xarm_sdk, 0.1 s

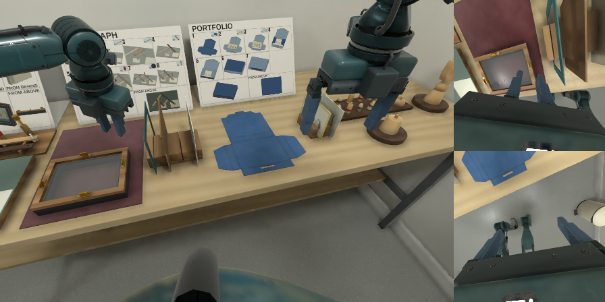R 392 -234 256, 0 0 -100, 0 -100 0, 110. L 544 221 163, 15 13 -98, -32 -93 -17, 28. Base. Camera 111 -8 488, 71 -7 -70, -10 -99 0
right.set_servo_cartesian([392.2, -234.4, 255.9, -180.0, 0.0, 0.0])
right.set_gripper_position(850)
left.set_servo_cartesian([544.3, 221.2, 162.6, -170.0, -5.8, -19.7])
left.set_gripper_position(215)
base.move(0.0, 0.0, 0.0)

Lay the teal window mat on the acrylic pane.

right.set_servo_cartesian([392.2, -234.2, 255.9, -180.0, 0.0, 0.0])
left.set_servo_cartesian([559.0, 202.1, 169.7, -173.7, -4.9, -10.9])
base.move(-0.1, 0.2, 0.0)
